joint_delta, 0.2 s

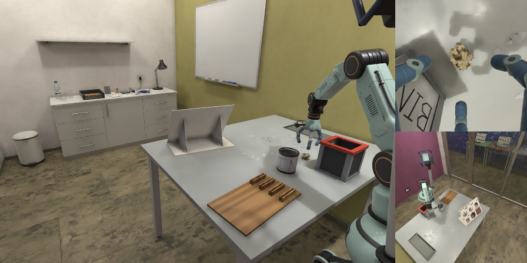R joints 34 23 97 8 50 19, 407 -277 98, 0 0 -100, 54 -84 0, 85, tips 0 -51 146, 44 25 147, -44 25 147. Torso joints 155. Base. Camera -164 864 594, 77 -53 -36, -56 -83 1

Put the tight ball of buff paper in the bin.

R498511506502484498492t500504500i497498500m503498500 B500500500
